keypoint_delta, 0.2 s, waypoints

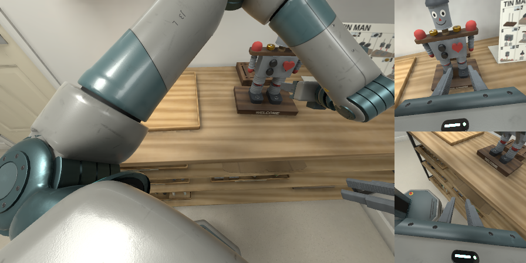R 390 401 134, -49 70 52, 73 0 68, 33. L 326 317 456, 5 50 87, 100 0 -5, 49. Base. Head 36 51. Camera 1265, 0 78 63, 100 0 0

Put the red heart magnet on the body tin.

done
